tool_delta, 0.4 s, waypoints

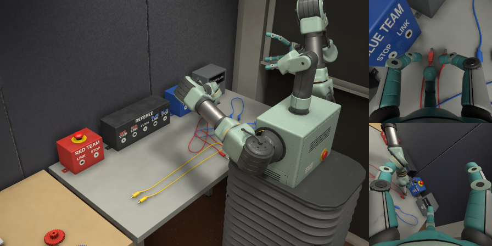R 362 641 1602, -99 7 15, 11 -36 92, 142, tips 0 -82 147, 71 41 147, -71 41 147. L 111 967 1696, -3 73 68, 94 -20 27, 35, tips 0 27 140, 25 -15 147, 18 10 95. Base. Camera 1027, 0 53 85, 100 -1 0

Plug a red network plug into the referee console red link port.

R500500500500500500500 L505489502502501501501t500500500i500500500m500500501 B500500500
